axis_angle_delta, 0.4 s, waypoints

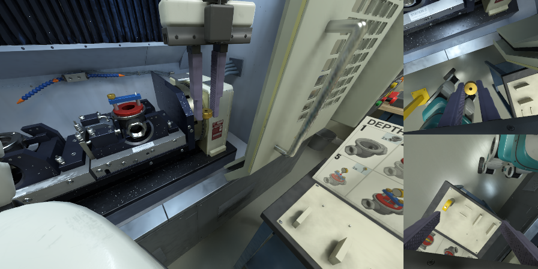R 311 -284 1266, 0 0 -100, 0 100 0, 128. L 367 171 1257, 0 0 -100, 80 -60 1, 25. Base. Camera 144 46 1387, 68 42 -60, 52 -85 0

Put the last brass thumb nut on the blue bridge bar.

right position: 0.0 0.0 0.0; rotation: -0.94 0.35 -0.04 0.1
left position: 3.3 11.8 -1.0; rotation: 0.01 0.00 1.00 46.9; gripper: 0.0
base: 0.0 0.0 0.0
